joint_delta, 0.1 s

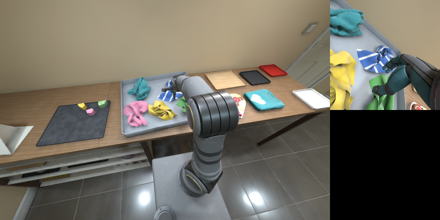R joints -33 11 -35 112 -4 22 16, 525 -7 167, 0 0 -100, 98 -21 0, 48, tips 13 9 104, 17 70 106, 3 70 106. Torso joints 563. Base. Head -10 52. Camera 13 146 678, 61 -11 -79, -17 -98 0

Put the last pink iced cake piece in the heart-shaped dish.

R459531540460501511515499t500500500i500500500m500500500 B500500500
